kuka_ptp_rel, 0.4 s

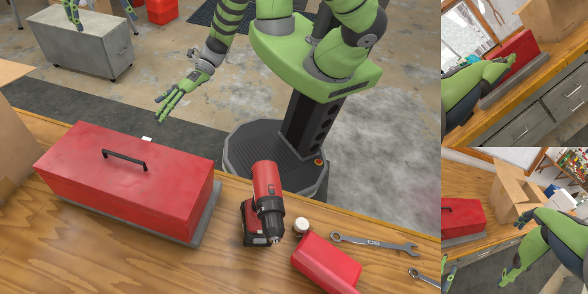R joints -34 39 -12 77 -37 42 43, 735 -8 382, 0 0 -100, 100 0 0, 118, tips 15 -28 141, 23 110 144, 6 110 144. L joints -26 52 -2 124 -114 64 158, 588 104 95, 27 16 -95, -82 -48 -31, 32, tips 62 -122 85, 27 -163 112, 4 -175 118. Torso joints 505. Camera 787 732 699, -32 -57 -76, -90 44 5

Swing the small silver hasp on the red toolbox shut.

R: PTP_REL {A1 0.06, A2 0.07, A3 0.04, A4 -0.12, A5 0.04, A6 0.04, A7 -0.07}
L: PTP_REL {A1 -3.66, A2 -3.77, A3 3.03, A4 2.02, A5 6.61, A6 2.04, A7 -2.74}
L: GRIP(31.2)
